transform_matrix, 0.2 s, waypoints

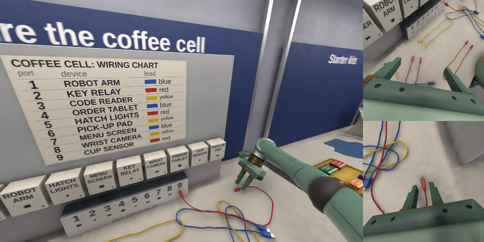R 521 -500 32, 3 50 -87, 100 -8 -1, 29. L 425 316 216, 29 -57 -77, -89 -45 0, 110. Base. Head -24 20. Camera 173 -38 541, 86 -38 -34, -40 -92 0
right matrix: 0.072 0.997 0.034 0.521 0.864 -0.080 0.498 -0.500 0.499 -0.007 -0.867 0.032; gripper: 0.029
left matrix: 0.348 -0.891 0.292 0.425 -0.685 -0.454 -0.570 0.316 0.640 -0.001 -0.768 0.216; gripper: 0.110
base: 0.000 0.000 0.000
head: -0.414 0.351

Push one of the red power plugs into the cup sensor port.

right matrix: 0.068 0.997 0.041 0.521 0.866 -0.080 0.494 -0.495 0.496 0.002 -0.868 0.021
left matrix: 0.348 -0.891 0.292 0.424 -0.685 -0.454 -0.570 0.316 0.640 -0.001 -0.768 0.216
